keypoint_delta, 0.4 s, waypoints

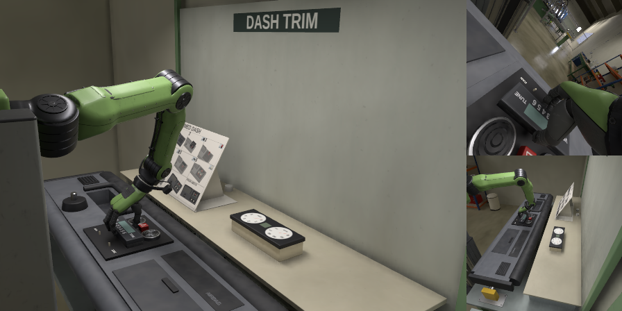R -330 580 1232, -14 97 21, -83 0 -56, 48, tips 16 15 125, 24 78 125, 6 78 125, -10 43 56. Base. Camera 1505, 0 27 96, 100 -1 0

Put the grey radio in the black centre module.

R499503499489501493513501509t502532492i499483497m500485496r500500500 B500500500
